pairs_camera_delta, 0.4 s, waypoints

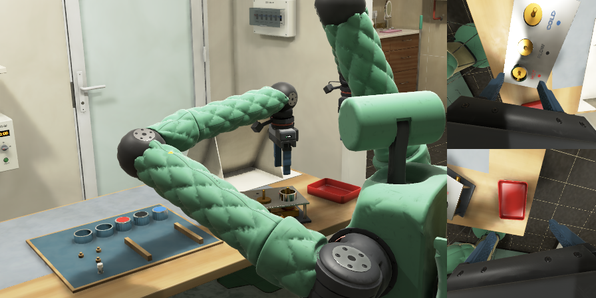R 407 -55 1946, 3 96 29, 48 -27 83, 110. L 173 52 1781, 3 96 29, -23 -27 93, 69. Camera 737, -3 -96 -29

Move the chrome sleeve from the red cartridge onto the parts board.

R: position x=-1 y=+0 z=+0 | L: position x=+18 y=+45 z=+16 rotation rx=+0.1 ry=+0.1 rz=-0.1
